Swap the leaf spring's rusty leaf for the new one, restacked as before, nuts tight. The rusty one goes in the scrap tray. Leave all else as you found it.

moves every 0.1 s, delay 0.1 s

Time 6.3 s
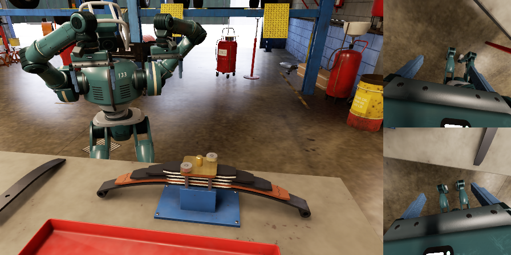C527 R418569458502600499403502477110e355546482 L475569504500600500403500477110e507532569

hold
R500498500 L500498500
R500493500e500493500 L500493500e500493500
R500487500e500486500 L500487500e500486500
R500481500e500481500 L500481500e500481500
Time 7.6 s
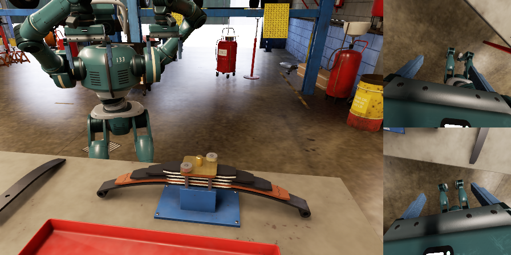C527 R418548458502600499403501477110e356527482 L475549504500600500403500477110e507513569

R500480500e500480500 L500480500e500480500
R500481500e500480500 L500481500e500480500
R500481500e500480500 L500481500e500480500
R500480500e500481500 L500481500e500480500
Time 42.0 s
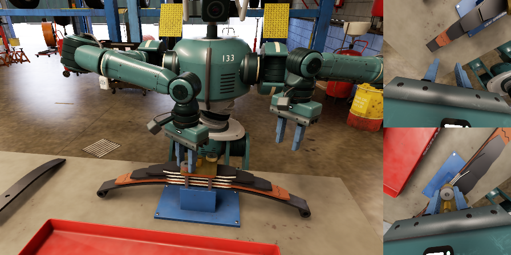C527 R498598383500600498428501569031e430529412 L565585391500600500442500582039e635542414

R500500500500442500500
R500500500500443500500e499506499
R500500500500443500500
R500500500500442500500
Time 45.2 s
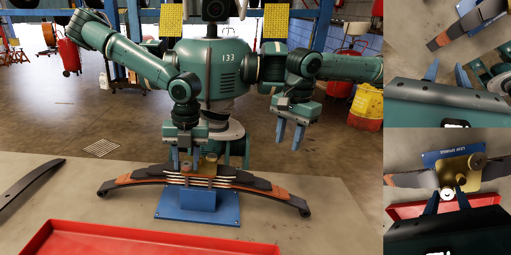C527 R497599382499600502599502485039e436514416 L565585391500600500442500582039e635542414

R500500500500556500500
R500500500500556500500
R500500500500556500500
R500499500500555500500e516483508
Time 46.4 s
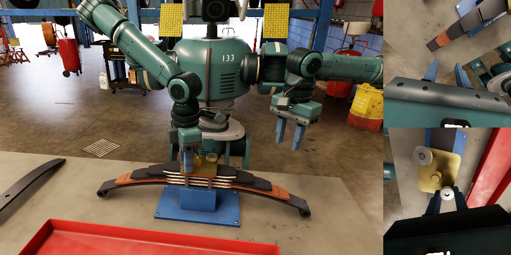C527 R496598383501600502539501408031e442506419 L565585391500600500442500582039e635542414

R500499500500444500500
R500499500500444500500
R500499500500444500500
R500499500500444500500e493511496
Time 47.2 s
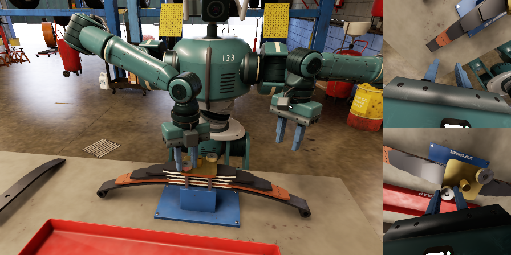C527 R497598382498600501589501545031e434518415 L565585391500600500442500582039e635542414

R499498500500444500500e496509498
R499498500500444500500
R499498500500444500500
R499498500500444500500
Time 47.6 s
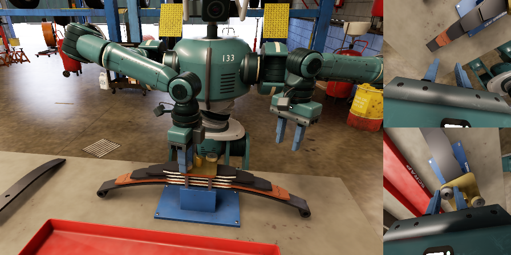C527 R498598382498600499538501593031e431523414 L565585391500600500442500582039e635542414

R499498500500444500500e496507499
R499498500500445500500
R499498500500444500500
R499498500500444500500
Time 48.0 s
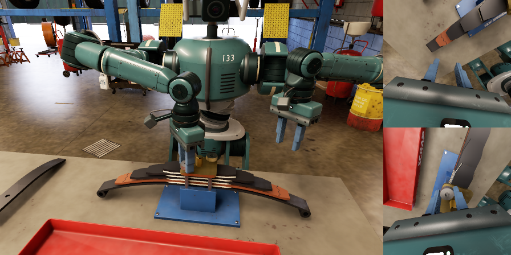C527 R498598383500600498449501586031e430527413 L565585391500600500442500582039e635542414

R500498500500444500500e498505499
R500497500500443500500
R500497500500444500500
R500497500500444500500
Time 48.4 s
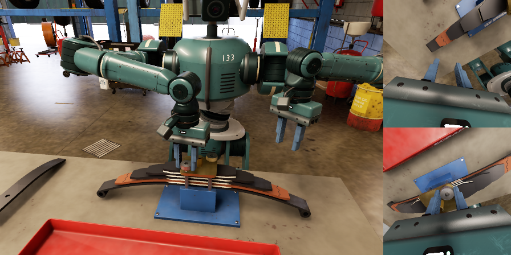C527 R498598384501600498405501532031e429531412 L565585391500600500442500582039e635542414

R500497499500444500500
R500497500500444500500e499503500
R500499500500448500500
R500500500500466500500
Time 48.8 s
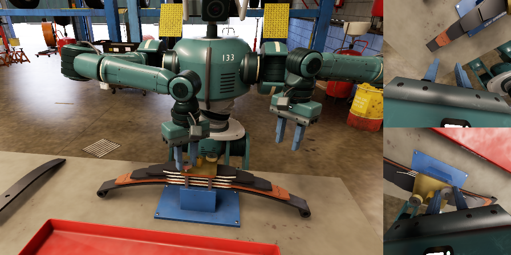C527 R497597384502600500417502444031e428534411 L565585391500600500442500582039e635542414

hold
R500500500500498500500
hold
hold
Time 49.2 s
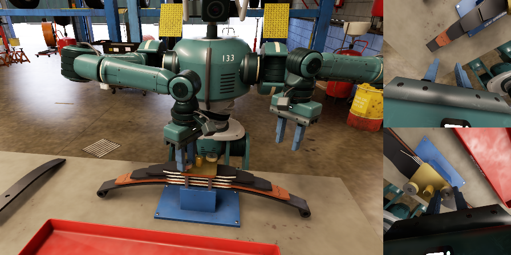C527 R497597384502600500438502422031e428535411 L565585391500600500442500582039e635542414

R500493500 L492500501500503500500
R498486501500501500500 L481500501500505500500
R487485507500507500500 L468500502500508500500e475491475
R475490514500513500500 L458500502500511500500e466489469
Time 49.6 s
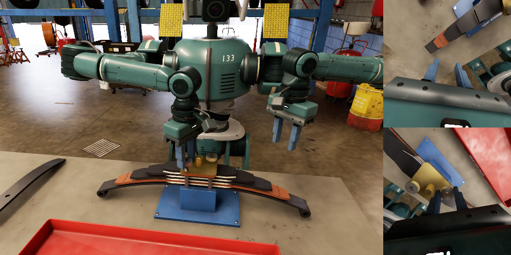C527 R497594384502600500437501422031e428534412 L561585391500600500445500584039e633541411

R465498519500517500500 L451500503500513500500e459490466
R461505521500518500500 L449501504500513500500
R461509522500518500500 L449502504499513500500
R461512523501519500500 L449502503499513501500
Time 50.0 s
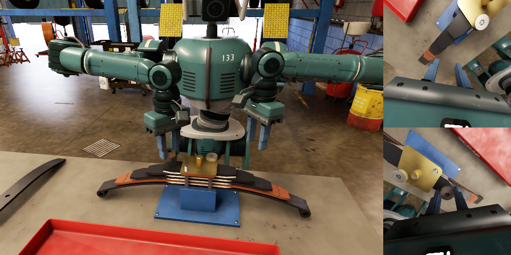C527 R484593391502600499422501438031e415532420 L542585392501600500461500592039e616537398

R461514522501519500500 L451503503500513501500
R462515521501519500500e469507534 L455504503500512500500e455497484
R463516521500518500500 L466505502500509500500e466498490
R463517521500519501500 L478506502500506501500e478499495
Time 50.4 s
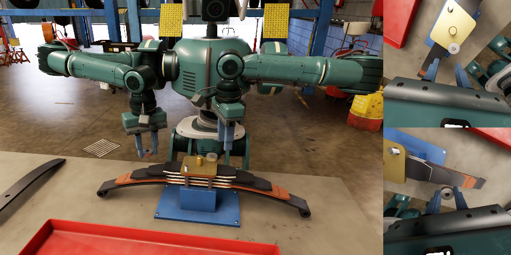C527 R468599401503600499408502462031e401536434 L521586394501600500478500598039e596537389

R464518520500519501500 L490504501500503501500e491501498
R464519519501519500500
R464521520501519500500
R465524520500518500500 L500500500
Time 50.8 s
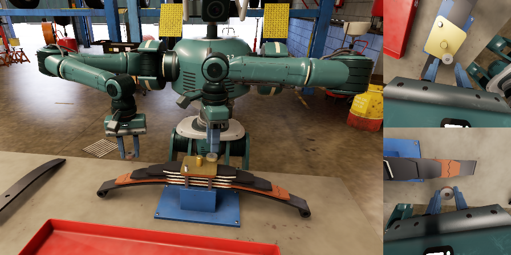C527 R453606409502600498401502489031e390541450 L515588394500600500484500599039e590536387

R467526518500518501500
R469528518500519501500
R472531516500519500500
R477533513500518500500
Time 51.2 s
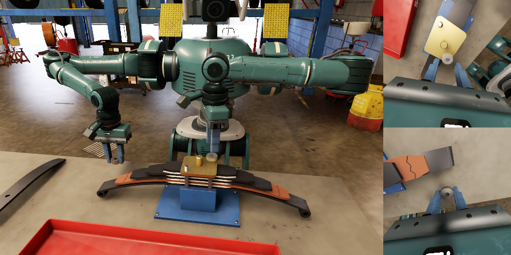C527 R439618417501600498401502517030e385548468 L515588394500600500484500599039e590536387

R484532508500516500500
R491529504500513500500
R496520502
R499513501500502501500
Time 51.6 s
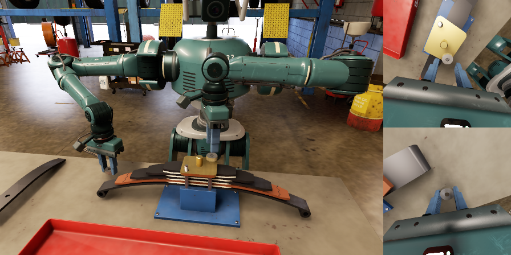C527 R432631421501600498408502539030e384552475 L515588394500600500484500599039e590536387

R500509500
R500507500500500500500
R500504500
R500501500500500500514
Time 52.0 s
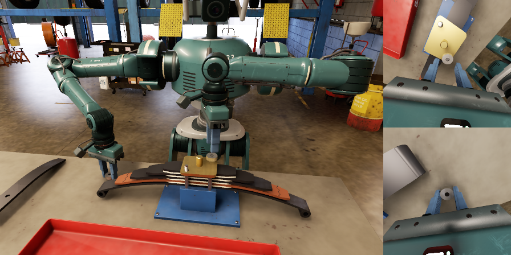C527 R431636421500600498409501541030e384553474 L515588394500600500484500599039e590536387

R500499500500500500510
hold
hold
hold
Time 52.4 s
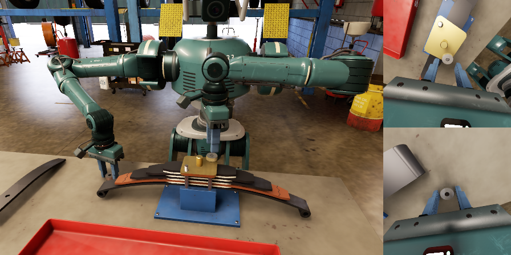C527 R431636421501600498409501541040e384553474 L515588394500600500484500599039e590536387

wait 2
R500496500 L500507501
R500492500 L500515501
R500489500 L500518501
R500486500500501500500 L500517500
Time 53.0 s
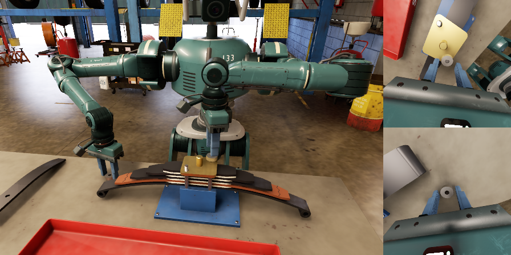C527 R431634421501600498409502541040e384553474 L515592395500600500484500599039e590538387

R501482500500506500500 L500516500
R502478499500512500500 L500514500
R503477498500517500500 L500508500
R504477497500519500500 L500503500500500500479
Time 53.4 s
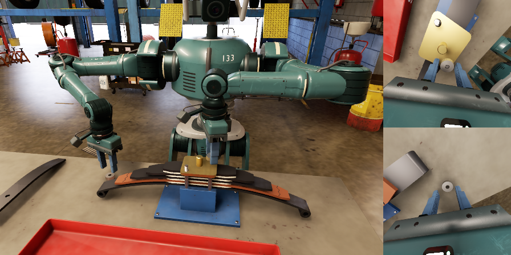C527 R432626421500600498414502552040e384552476 L515598395500600500484500599039e590542386

R506476496500519500500 L500500500
R508476495500519500500e501491492 L500500500500496500500e500501500
R509476495500518500500 L500500500500477500500e499498500
R509476494500518500500 L500500500500457500500
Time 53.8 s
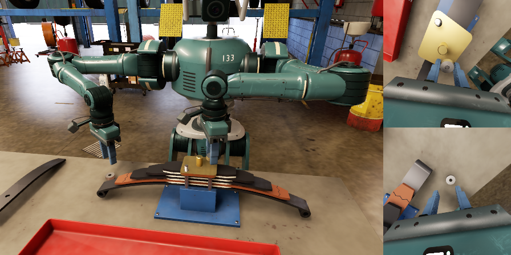C527 R435615419500600497432502574040e384550475 L515598395500600500479500598031e590542386

R510477494501519500500 L500500500500446500500
R511478494500519500500 L500500500500444500500
R512477494500519500500 L500500500500444500500e499493501
R513477494500519500500 L500500500500443500500
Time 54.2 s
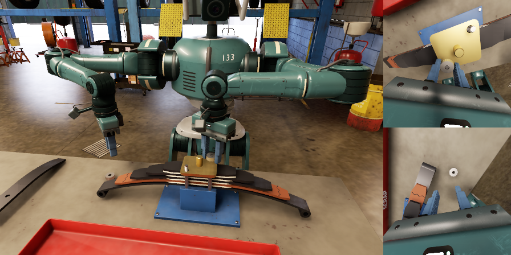C527 R439605416499600498455502589040e385546470 L515598395500600500416500555031e590541386

R513478493500519500500 L500500500500444500500
R513479492500519500500 L500500500500444500500
R514479492500518500500 L500500500500444500500e499494501
R514479492500518500500 L500500500500443500500
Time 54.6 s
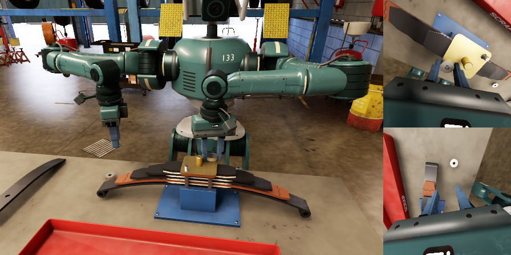C527 R444597413498600498478502598040e386542463 L515598395500600500401500487031e590539387

R514481492500518499500 L499500500500444500500
R514482492500518499500 L499500500500444500500e499493501
R511487494500514500500 L499500500500444500500
R508491495500510500500 L500500500500443500500
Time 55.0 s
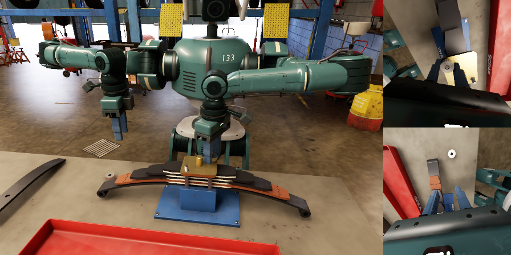C527 R450589410498600498505502600040e389537456 L515598395500600500442500419031e590536387

R504496497 L500500500500444500500
L500500500500444500500e499491502
L499500500500444500500
L499500500500443500500
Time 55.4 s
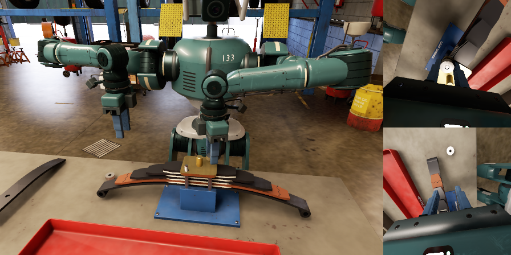C527 R452586408498600499513502599040e390535453 L515598395500600500530500405031e589533388

L499500500500443500500
L499500500500444500500e499491502
L499500500500445500500
L499500500500444500500
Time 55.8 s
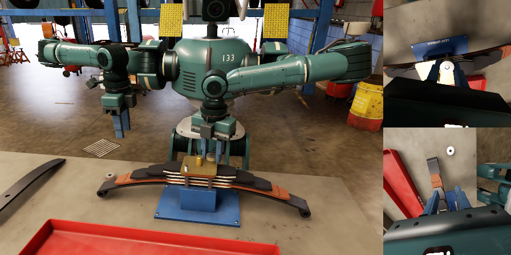C527 R452586408498600499513502599040e390535453 L515598395500600500590500457031e589530389

L500500500500443500500
L500500500500444500500e498489503
L500500500500444500500
L499500500500444500500
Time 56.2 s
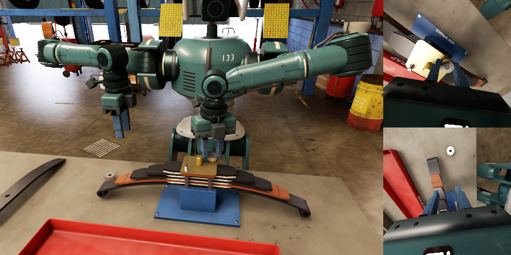C527 R452586408498600499513502599040e390535453 L515598395500600500593500537031e588526390

R500500500 L499500500500444500500
L499500500500448500500
L500500500500466500500
hold
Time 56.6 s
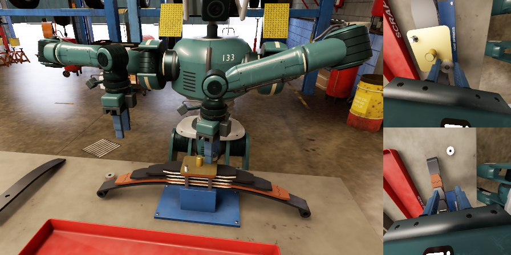C527 R452586408498600499513502599040e390535453 L515598395500600500541500591031e587522391

hold
hold
L500500500500523500515e500501500
L499500500500546500508
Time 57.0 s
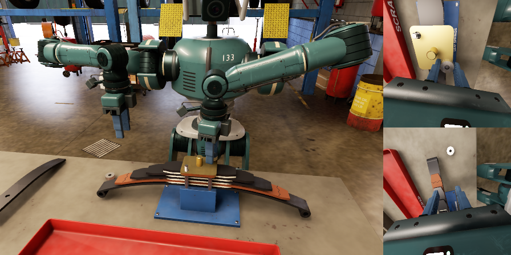C527 R452586408498600499513502599040e390535453 L515598395500600500540500592032e587522391

L500500500500556500500
L500500500500557500500
L500500500500557500500
L500500500500557500500
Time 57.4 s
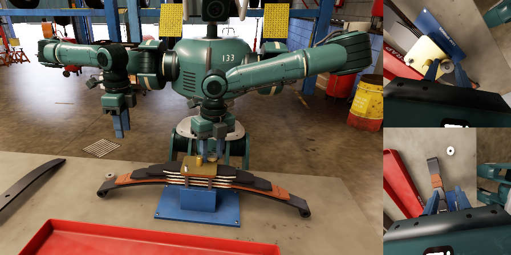C527 R452586408498600499513502599040e390535453 L515598395500600500594500535039e588525390

L500500500500557500500
L500500500500557500500e502507498
L500500500500557500500
L500500500500557500500
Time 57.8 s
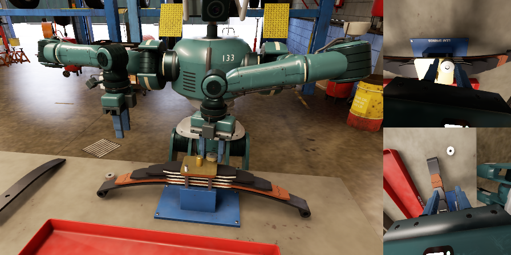C527 R452586408498600499513502599040e390535453 L515598395500600500589500454039e589529389

L500500500500557500500
L500501500500556500500e502505499
Re501496501 L500500500500557500500
L500500500500556500500
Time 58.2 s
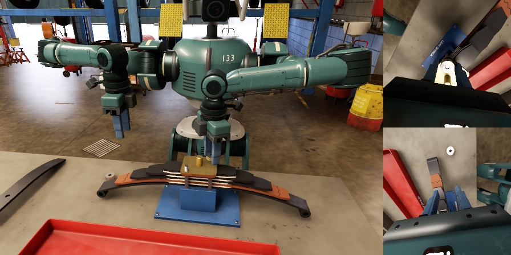C527 R452586408498600499513502599040e390535453 L515598395500600500535500406039e589533388

L500500500500557500500
L500500500500557500500
L500500500500557500500
L500500500501557500500e501505499
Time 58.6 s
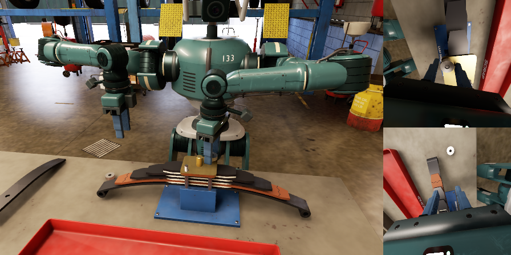C527 R452586408498600499513502599040e390534453 L515598395500600500455500411039e589536387

L500500500500557500500
L500500500500557500500
L500500500500557500500
L500500499500556500500e501504499
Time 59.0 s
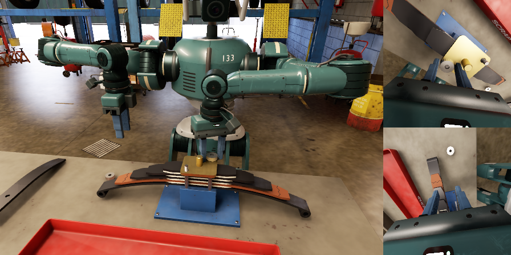C527 R452586408498600499513502599040e390534453 L515598395500600500403500474039e590538387

L500500500500556500500
L500500500500557500500
L500500500500557500500
L500500500500557500500
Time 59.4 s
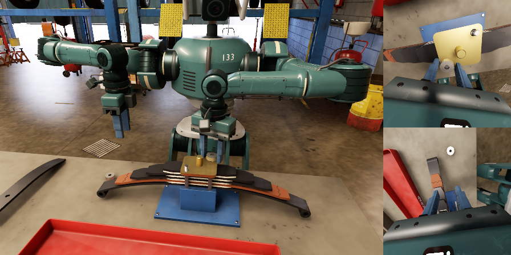C527 R452586408498600499513502599040e390534453 L515598395500600500421500562039e590541386

L500500500500557500500e499502500
L500500500499553500479
L500500500499535500500
L500500500500512500500
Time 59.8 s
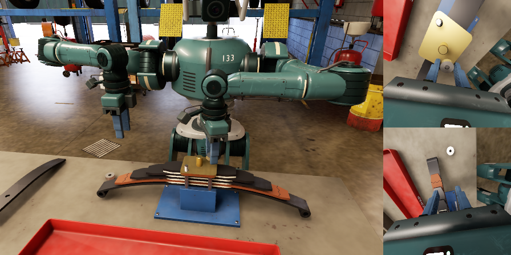C527 R452586408498600499513502599040e390534453 L515598395500600500480500598034e590542386

L500500500500481500500
L500500500500456500500
R500500500 L500500500500445500500e498493501
L500500500500443500500
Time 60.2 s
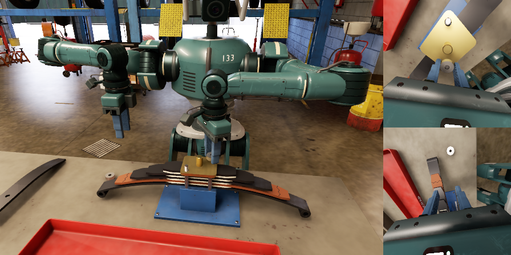C527 R452586408498600499513502599040e390534453 L515598395500600500463500593031e590542386

L500500500500443500500
L500500500500443500500
L500500501500443500500
L500500501500443500500e498492501
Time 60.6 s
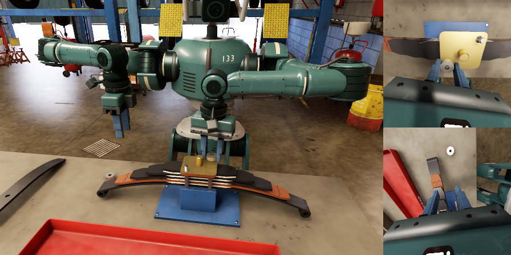C527 R452586408498600499513502599040e390534453 L515598395500600500403500525031e590540387

L500500501500443500500
L499500501500443500500
L499500501500443500500
L499500501500442500500
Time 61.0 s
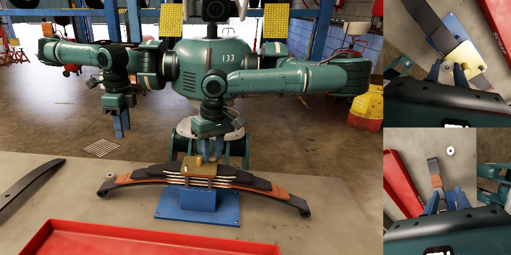C527 R452586408498600499513502599040e390534453 L515598395500600500417500445031e589537387

L499500501500443500500e500493501
L499500501500443501500
L499500501500442501500
L499500500500443500500e499491502
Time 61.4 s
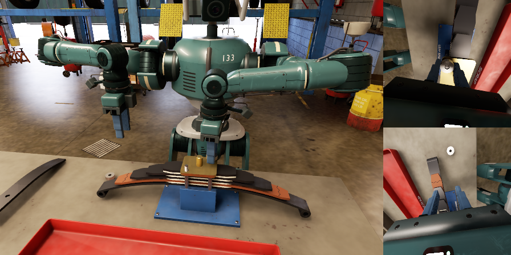C527 R452586408498600499513502599040e390534453 L515598395500600500485500401031e589535387

L499500500500443500500
L499500500500443500500
L499500500500442500500
L499500500500442500500
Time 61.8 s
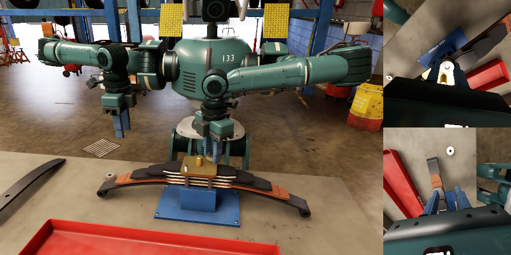C527 R452586408498600499513502599040e390534453 L515598395500600500563500423031e589532388

L499500500500443500500
L499500500500443500500e497489503
L499500500500443500500
L499500500500442500500
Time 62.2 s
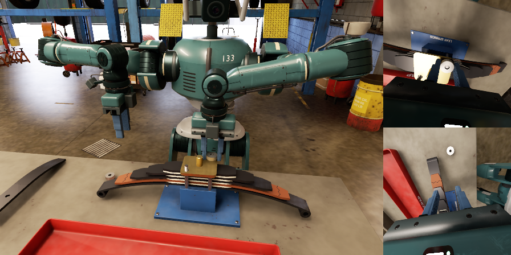C527 R452586408498600499513502599040e390534453 L515598395500600500600500495031e589528389

L499500500500443500500
L499500500500443500500
L499500500500443500500
L500500500500447500500e496487504
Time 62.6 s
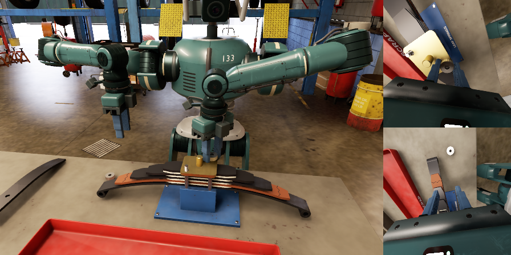C527 R452586408498600499513502599040e390534453 L515598395500600500571500571031e588524390

L500500500500466500500
L500500500500487500500
hold
hold
